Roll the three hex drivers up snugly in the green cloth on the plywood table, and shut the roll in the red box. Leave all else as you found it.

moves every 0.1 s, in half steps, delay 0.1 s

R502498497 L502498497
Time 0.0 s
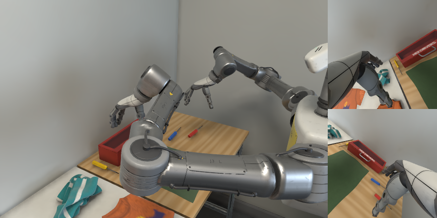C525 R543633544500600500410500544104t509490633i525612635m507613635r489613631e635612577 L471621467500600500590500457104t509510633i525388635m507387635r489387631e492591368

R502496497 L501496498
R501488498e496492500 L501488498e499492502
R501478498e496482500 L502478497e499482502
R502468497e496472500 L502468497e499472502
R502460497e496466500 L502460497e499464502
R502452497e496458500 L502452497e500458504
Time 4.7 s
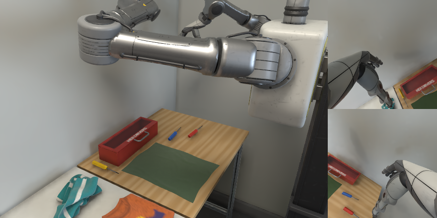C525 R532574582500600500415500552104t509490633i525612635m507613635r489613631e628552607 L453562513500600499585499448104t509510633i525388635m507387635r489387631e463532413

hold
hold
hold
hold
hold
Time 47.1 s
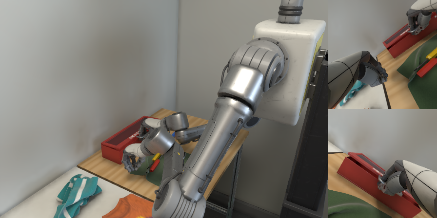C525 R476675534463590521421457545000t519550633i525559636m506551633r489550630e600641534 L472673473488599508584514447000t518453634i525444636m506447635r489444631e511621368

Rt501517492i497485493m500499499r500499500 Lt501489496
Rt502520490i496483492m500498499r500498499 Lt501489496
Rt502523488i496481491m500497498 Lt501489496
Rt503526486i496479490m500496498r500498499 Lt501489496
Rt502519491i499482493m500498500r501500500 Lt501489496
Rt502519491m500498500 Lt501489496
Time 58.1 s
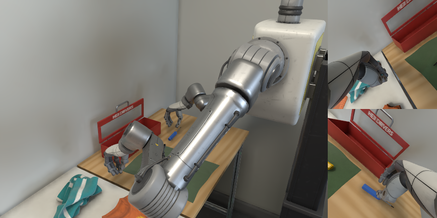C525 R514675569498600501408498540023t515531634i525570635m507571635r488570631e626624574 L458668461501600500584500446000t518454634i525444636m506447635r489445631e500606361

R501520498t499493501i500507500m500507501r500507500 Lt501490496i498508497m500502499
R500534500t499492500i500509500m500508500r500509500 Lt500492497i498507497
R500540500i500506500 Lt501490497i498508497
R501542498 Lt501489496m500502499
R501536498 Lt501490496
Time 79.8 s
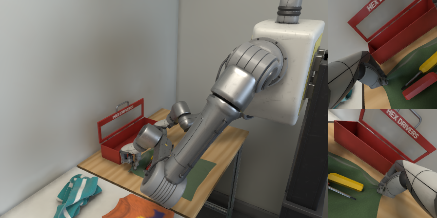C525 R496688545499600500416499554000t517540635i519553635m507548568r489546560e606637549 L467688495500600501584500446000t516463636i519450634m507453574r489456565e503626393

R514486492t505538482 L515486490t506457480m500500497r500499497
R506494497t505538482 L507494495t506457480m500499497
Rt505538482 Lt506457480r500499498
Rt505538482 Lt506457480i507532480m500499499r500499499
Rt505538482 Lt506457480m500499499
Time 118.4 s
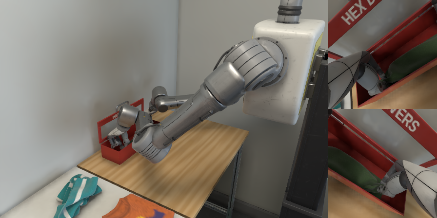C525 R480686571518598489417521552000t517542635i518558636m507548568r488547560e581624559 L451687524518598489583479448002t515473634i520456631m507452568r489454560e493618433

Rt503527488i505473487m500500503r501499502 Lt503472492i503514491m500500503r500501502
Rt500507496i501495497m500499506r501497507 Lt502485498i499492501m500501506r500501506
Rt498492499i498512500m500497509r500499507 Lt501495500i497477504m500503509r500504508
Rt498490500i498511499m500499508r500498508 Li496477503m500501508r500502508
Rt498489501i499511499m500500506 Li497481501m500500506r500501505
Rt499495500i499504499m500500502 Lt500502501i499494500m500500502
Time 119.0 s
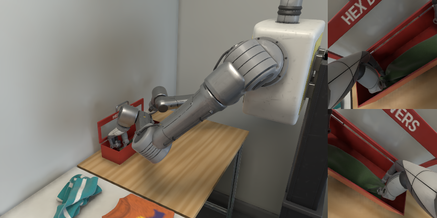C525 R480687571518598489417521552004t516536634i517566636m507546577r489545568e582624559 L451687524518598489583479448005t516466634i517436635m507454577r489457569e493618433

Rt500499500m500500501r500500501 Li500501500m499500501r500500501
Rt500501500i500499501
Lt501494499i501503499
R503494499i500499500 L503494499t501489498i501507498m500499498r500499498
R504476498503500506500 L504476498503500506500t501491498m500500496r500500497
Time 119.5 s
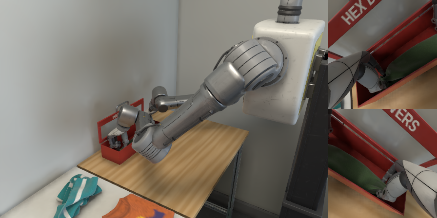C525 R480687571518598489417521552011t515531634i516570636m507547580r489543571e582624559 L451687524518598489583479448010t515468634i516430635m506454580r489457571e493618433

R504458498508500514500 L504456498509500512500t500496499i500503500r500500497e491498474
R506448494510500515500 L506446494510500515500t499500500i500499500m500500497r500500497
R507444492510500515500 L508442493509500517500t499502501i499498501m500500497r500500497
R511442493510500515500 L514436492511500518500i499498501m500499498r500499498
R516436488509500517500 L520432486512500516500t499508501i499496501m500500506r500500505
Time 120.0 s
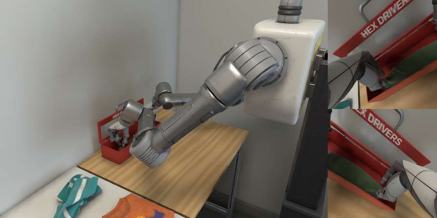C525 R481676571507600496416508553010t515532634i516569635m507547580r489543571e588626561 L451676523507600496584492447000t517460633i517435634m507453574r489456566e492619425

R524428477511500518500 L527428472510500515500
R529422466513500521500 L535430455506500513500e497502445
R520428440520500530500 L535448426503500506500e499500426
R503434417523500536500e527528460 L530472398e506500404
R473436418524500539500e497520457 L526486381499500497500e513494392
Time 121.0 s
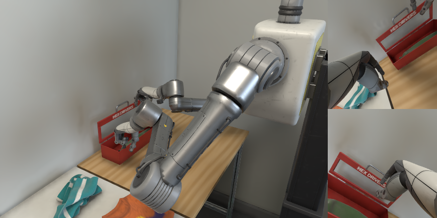C525 R468639552459587526426451546010t515532634i516569635m507547580r489543571e590631552 L465656481496600503585505447009t516467634i516431635m507453580r489456571e498617378

R443460507506500513500 L527494387496500495500
R465472505504500509500 L525494399
R484484505 L517494425498498496500
L511494453e509462459
L506496478e499478481
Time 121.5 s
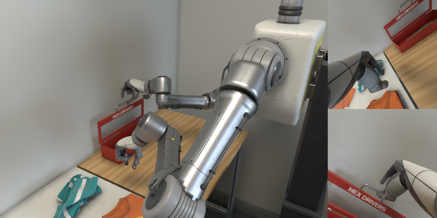C525 R454630554451582531431442544010t515532634i516569635m507547580r489543571e578627551 L471654453500600501585501447009t516467634i516431635m507453580r489456571e508605351

R502500501
hold
hold
hold
hold
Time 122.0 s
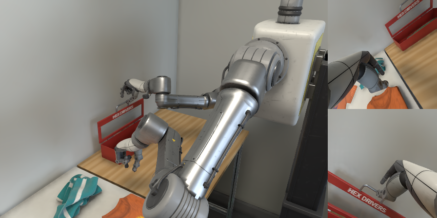C525 R453630554451582531431442544010t515532634i516569635m507547580r489543571e578627551 L471654450500600501585500448009t516467634i516431635m507453580r489456571e509602348

R506498501 L503498502
hold
R503498502
L504498500
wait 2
R499514506
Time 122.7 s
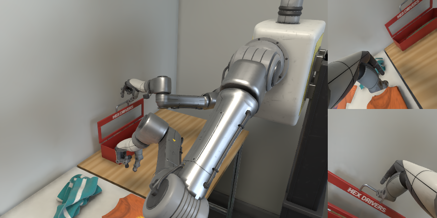C525 R454630554451582531431442544010t515532634i516569635m507547580r489543571e578627551 L472654450500600501585500448009t516467634i516431635m507453580r489456571e509602349

R494532510
R491534511e497494505
R491526508e493486517
R490522510e489484519
R492520509e489488515
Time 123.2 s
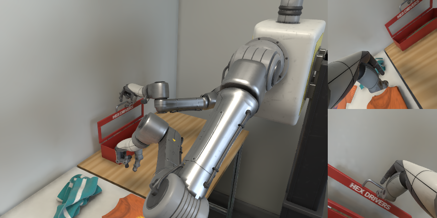C525 R451638557451582531431442544010t515532634i516569635m507547580r489543571e578626552 L472654450500600501585500448009t516467634i516431635m507453580r489456571e509602349

R497508505500498500500
R501500503
hold
hold
Rt500502500i500499500
Rt501505500i500496500
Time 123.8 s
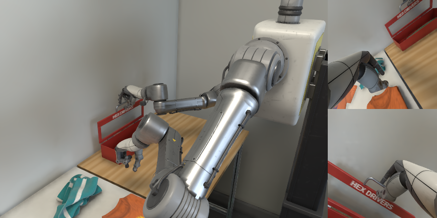C525 R450640558451582531431442543010t515532634i516569635m507547580r489543571e577625554 L472654450500600501585500448009t516467634i516431635m507453580r489456571e509602349

Rt501505500
Rt501505500i501496500
Rt501505500i501496500
Rt501504500i501496500
Rt501505500i500496500
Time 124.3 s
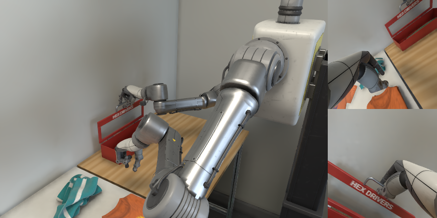C525 R450640558451582531431442543000t517540634i517563635m507547580r489543571e577625554 L472654450500600501585500448009t516467634i516431635m507453580r489456571e509602349

Rt501504500i500496500
Rt501504500i500496500
Rt501503500i501495500
Rt500504498i500496498
Rt501510496i502490496m500500497r500500497
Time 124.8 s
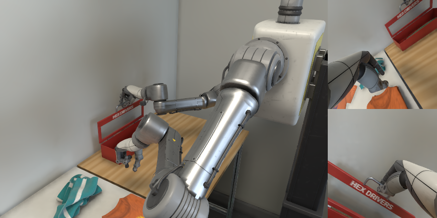C525 R450640558451582531431442543000t517544635i518559636m507547580r489543571e577625554 L472654450500600501585500448009t516467634i516431635m507453580r489456571e509602349

Rt502517493i503485493
Rt502517494m500500496r500500497
Rt501516494m500500497r500500497
Rt501515494m500500497r500500497
R506496497t501515494m500500497r500500497
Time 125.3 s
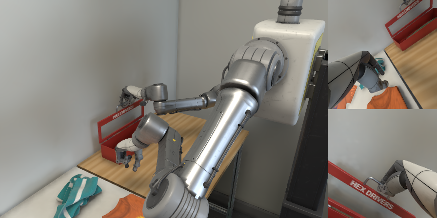C525 R450640558451582531431442543000t518546634i519556635m507547575r489544567e577625554 L472654450500600501585500448009t516467634i516431635m507453580r489456571e509602349

R521498487498500499500t501515494m500500497r500501497
R539500476498500496500t501515494m500500497r500501497
R553506468498500495500t501515494m500500497r500501497
R559514465497500494500t502515494m500500497e536520493
R560520463496500495500t502515494m500501498r500501498e539520492
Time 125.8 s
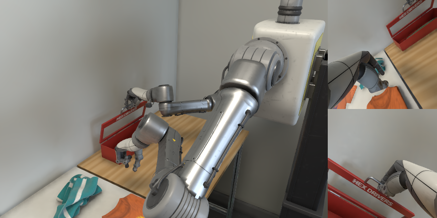C525 R458642552453584529429445544000t518546634i519556634m507547570r489545562e582628553 L472654450500600501585500448009t516467634i516431635m507453580r489456571e509602348

R559526465496500495500t502515494m500501498e539522488
R554534469497500494500t502515494m500501499r500502499e538522485
R551542471497500494500e536520486
R547548474497500494500t501514494i501486494e534518485
R542552478497500494500t501514494e532516484
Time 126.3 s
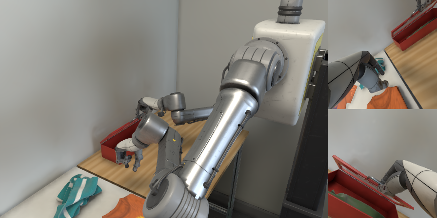C525 R473652544458587526426450546000t518546633i519556634m507548568r489547560e594634550 L472654450500600501585500448009t516467634i516431635m507453580r489456571e509602348

R536556481497500494500t501514494e526512483
R530562483496500495500t501514494e522510485
R523558488496500495500t501514494e516508488
R517550491496500495500t501514495i503486494e509506489
R513538494498500496500t501514495e505504491
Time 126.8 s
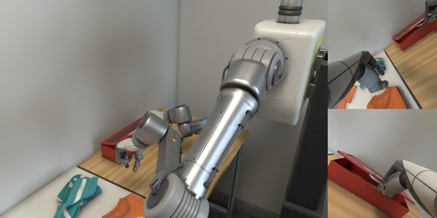C525 R479667539462589524424455547000t518547633i518557635m507548568r489547560e601638546 L472654450500600501585500448009t516467634i516431635m507453580r489456571e509602349

R509526496t501514495
R505520498498500499500t501513495
R503516499498500499500t501513495
R503508499t501513495
Rt501513495
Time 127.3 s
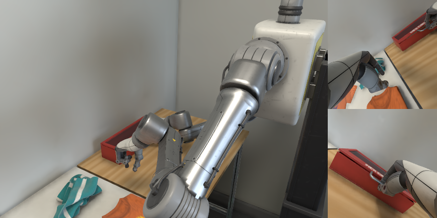C525 R481675538464591523423457548000t518548633i519557635m507548568r489547560e602638544 L472654450500600501585500448009t516467634i516431635m507453580r489456571e509602349

Rt501513495
Rt501513495
Rt500508497i500489496m500500503r500498503
Rt500500499i499498499m500499506r500497506
Rt499494501i499504501m500499507r500497507
Rt498491501i499507501m500500505r500499506
R503498502t498490501i498510500m500501504r500500505
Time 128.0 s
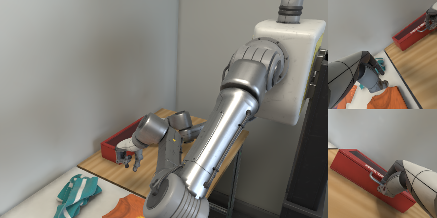C525 R481675538464591523423458548000t517543634i518560636m507547575r489544567e602638544 L472654450500600501585500448009t516467634i516431635m507453580r489456571e509602349

Rt499492500i499507500m500500502
Ri499503500m499500502r500500502
Rm499500502
R503496499i500499500
R509482496m500500502
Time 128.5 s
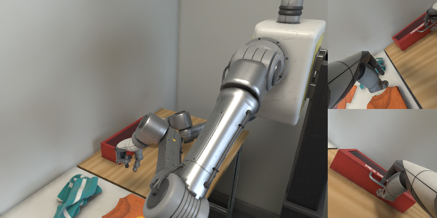C525 R481675538464591523423458548008t516534634i516568636m506548578r489544571e602638544 L472654450500600501585500448009t516467634i516431635m507453580r489456571e509602349

R516468493m500499501
R518460492
R519456490e506500506
R524446486e505498507
R527436485e505500503 L502498501
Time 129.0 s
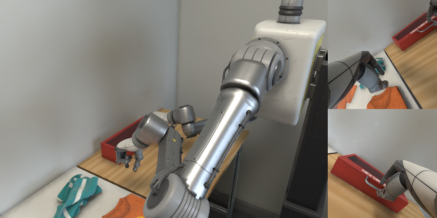C525 R484667536464591523423457548007t516534634i517567636m507547580r489544571e605639544 L472654450500600501585500448009t516467634i516431635m507453580r489456571e509602349

R528432484e503500499
R528432484e499500497
R523446488e497500498
R517464491
R509482496
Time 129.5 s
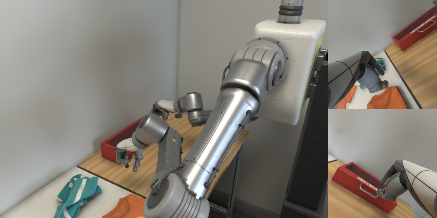C525 R491650532464590522423457548007t516534634i517567636m507547580r489544571e606639544 L472654450500600501585500448009t516467634i516431635m507453580r489456571e509602349

hold
R502498501
hold
hold
hold
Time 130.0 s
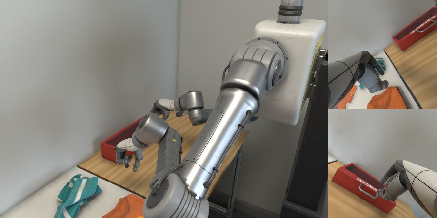C525 R492648532464591523423458548007t516534634i517567636m507547580r489544571e606639544 L472654450500600501585500448009t516467634i516431635m507453580r489456571e509602349

hold
hold
hold
hold
hold
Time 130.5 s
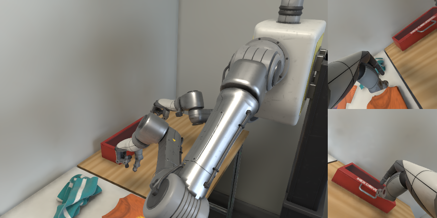C525 R492648532464591523423458548007t516534634i517567636m507547580r489544571e606639544 L472654450500600501585500448009t516467634i516431635m507453580r489456571e509602349

done
